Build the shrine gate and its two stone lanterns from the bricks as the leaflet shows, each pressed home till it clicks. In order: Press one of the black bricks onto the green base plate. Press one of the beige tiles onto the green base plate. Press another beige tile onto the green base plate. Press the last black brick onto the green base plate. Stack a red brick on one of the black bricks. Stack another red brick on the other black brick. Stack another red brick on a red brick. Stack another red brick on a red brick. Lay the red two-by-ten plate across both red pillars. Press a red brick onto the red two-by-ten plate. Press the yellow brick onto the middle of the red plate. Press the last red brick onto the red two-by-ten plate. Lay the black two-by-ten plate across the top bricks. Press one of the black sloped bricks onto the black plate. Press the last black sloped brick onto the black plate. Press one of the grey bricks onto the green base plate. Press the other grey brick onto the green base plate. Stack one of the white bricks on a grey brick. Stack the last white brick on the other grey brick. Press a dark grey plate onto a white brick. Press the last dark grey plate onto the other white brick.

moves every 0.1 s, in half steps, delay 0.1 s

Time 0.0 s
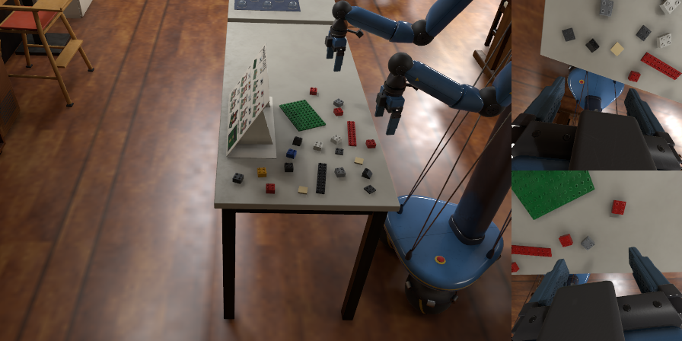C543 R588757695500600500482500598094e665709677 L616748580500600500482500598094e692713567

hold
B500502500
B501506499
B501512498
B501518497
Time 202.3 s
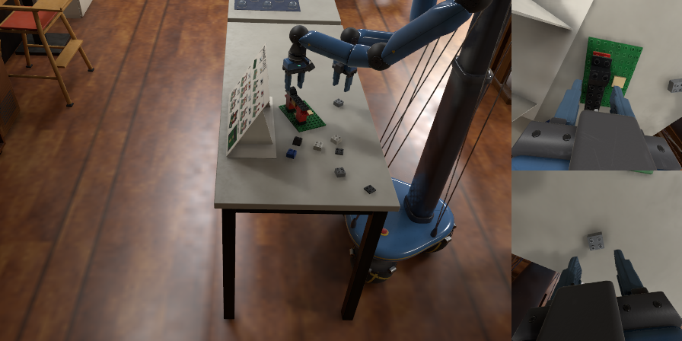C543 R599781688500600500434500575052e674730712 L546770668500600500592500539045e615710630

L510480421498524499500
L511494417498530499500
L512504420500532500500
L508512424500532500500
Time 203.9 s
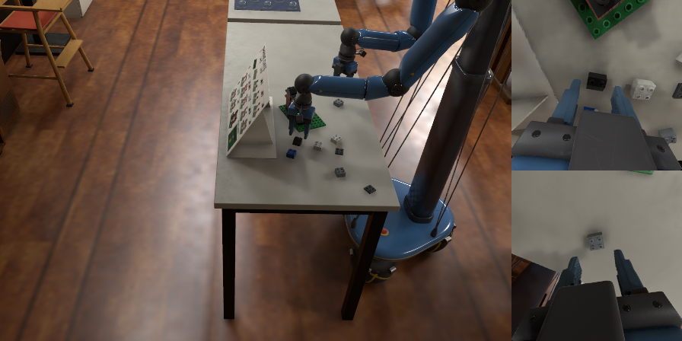C543 R599781688500600500434500575052e674730712 L549796619500600500593500464049e627722607

L500530497
L500524497
L501516498
L500508500
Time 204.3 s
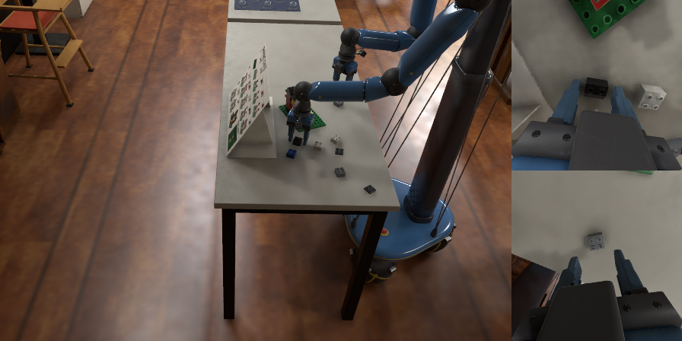C543 R599781688500600500434500575052e674730712 L549801619500600500593500463049e626721607

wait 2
L500500500500500500460
L502500501500500500460
L500498500500500500460
hold
L500500500500500500460
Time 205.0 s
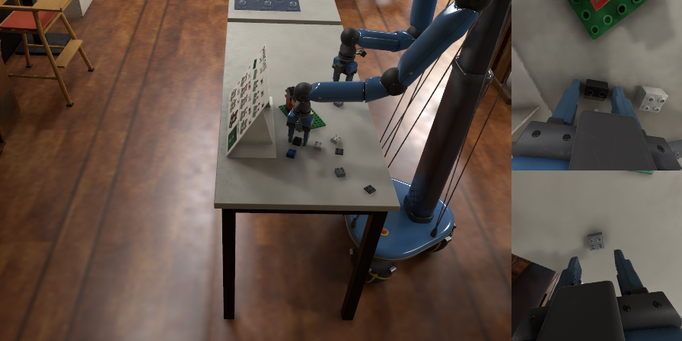C543 R599781688500600500434500575052e674730712 L549801619500600500593500464037e625721607

L500500500500500500469
hold
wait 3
L502482501
L502462501
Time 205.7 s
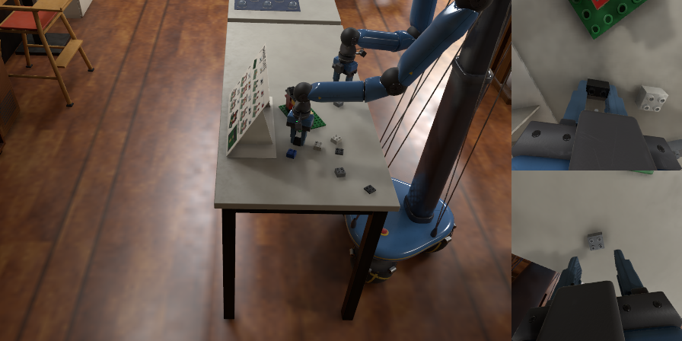C543 R599781688500600500434500575052e674730712 L549801619500600500593500464030e625721607

L503442503
L506430505500498500500
L508432509500486500500
L508442512498474499500
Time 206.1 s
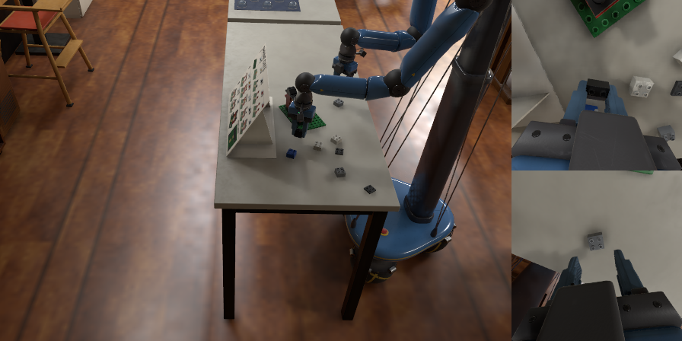C543 R599781688500600500434500575052e674730712 L550787620499600500594501466030e630723607

L508454512498468499500
L507464514501466498500
L504472514501466498500
L502474513500464500500
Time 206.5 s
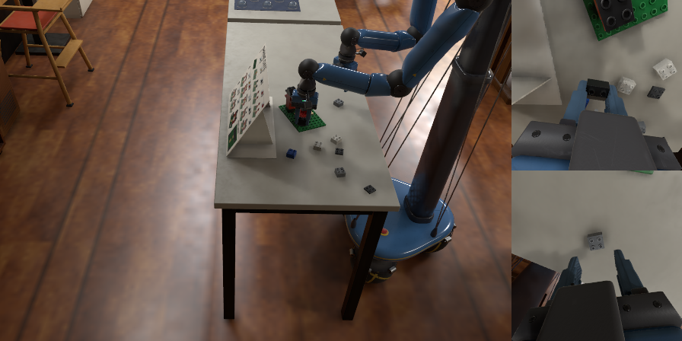C543 R599781688500600500434500575052e674730712 L552779622500600500599500487030e630723608

L505476512500464500500
L505480512500464500500
L505484512500464500500
L504486514500466500500
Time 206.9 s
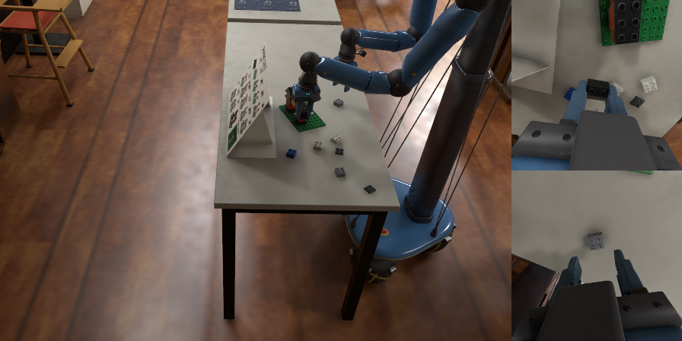C543 R599781688500600500434500575052e674730712 L553773625500600500599500515030e630723609

L505490512500466500500
L504490511500464500500
L502490513501464498500
L502490513501464498500
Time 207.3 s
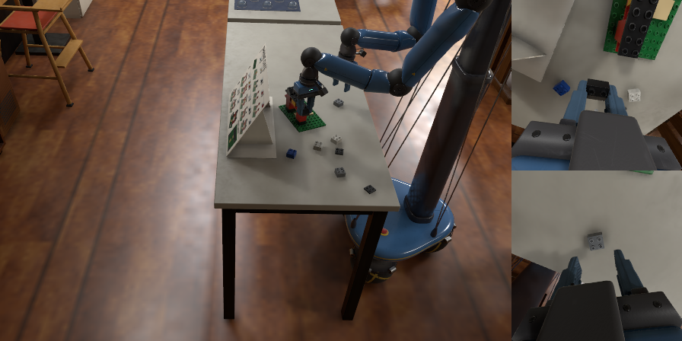C543 R599781688500600500434500575052e674730712 L554771628500600500589500545030e630723610

L505492512500464500500
L505492512500466500500
L504492511500466500500
L501490511500464500500
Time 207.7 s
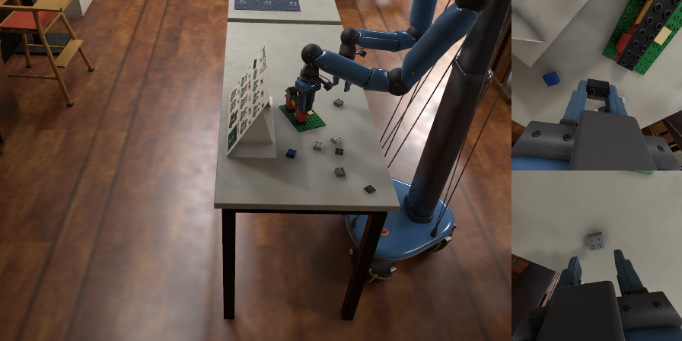C543 R599781688500600500434500575052e674730712 L554769631500600500576500565030e630723610

L501492511500464500500
L502494510500464500500
L504494511500464500500
L504494511500466500500
